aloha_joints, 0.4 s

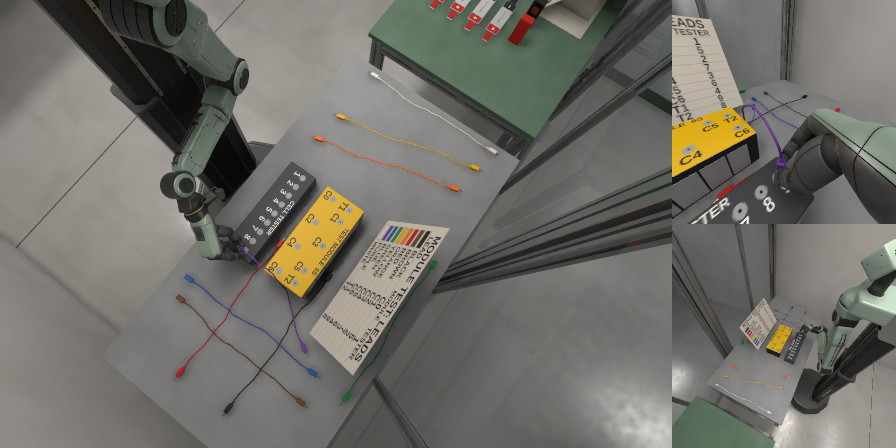R joints 68 -23 120 37 -66 -8, 343 -224 95, 44 30 -85, 57 -82 0, 0, tips 17 43 148, 21 70 150, 8 55 75, -14 52 66. Torso joints 803. Base. Camera 682 -191 1289, -14 17 -98, 76 65 0
[1.192, -0.409, 2.093, 0.641, -1.145, -0.138, 0.00, 0.017, 0.043, 0.148, 0.021, 0.070, 0.150, 0.008, 0.055, 0.075, -0.014, 0.052, 0.066, 0.803, 0.000, 0.000, 0.000]

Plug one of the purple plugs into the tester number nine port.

[1.192, -0.409, 2.093, 0.640, -1.145, -0.137, 0.00, 0.033, 0.056, 0.144, 0.023, 0.056, 0.146, 0.008, 0.055, 0.076, -0.014, 0.052, 0.067, 0.803, 0.000, 0.000, 0.000]
